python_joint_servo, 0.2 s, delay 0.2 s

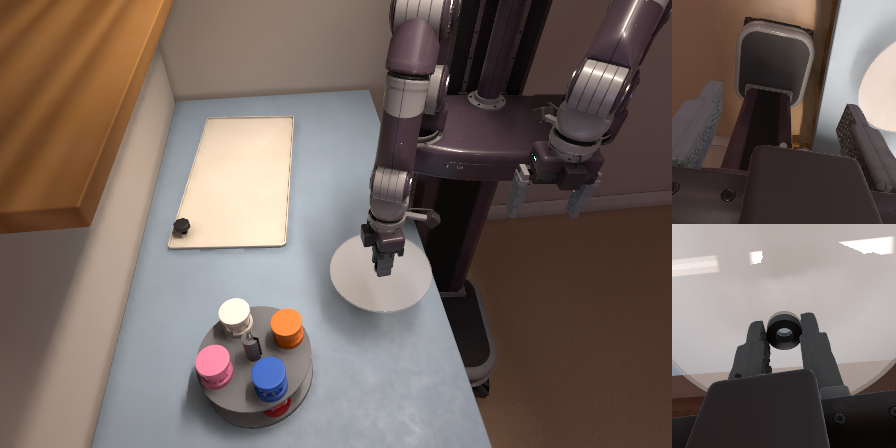R joints 17 -5 69 98 0 18 61, 304 -267 125, 1 0 -100, -98 -21 -1, 27. L joints -34 -5 38 90 0 56 34, 342 -7 326, 1 0 -100, 0 -100 0, 94. Torso joints 774. Base. Camera 896 -361 853, -70 0 -72, 0 100 0
right.servo_j([0.297, -0.089, 1.208, 1.708, -0.008, 0.312, 1.068])
right.gripper.move(0.027)
left.servo_j([-0.592, -0.080, 0.665, 1.576, 0.000, 0.979, 0.592])
left.gripper.move(0.094)
torso.move(0.774)
base.move(0.000, 0.000, 0.000)

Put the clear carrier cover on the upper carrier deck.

right.servo_j([0.299, -0.100, 1.209, 1.720, -0.007, 0.310, 1.066])
right.gripper.move(0.013)
left.servo_j([-0.597, -0.089, 0.666, 1.584, -0.002, 0.978, 0.597])
base.move(0.080, 0.008, -0.001)
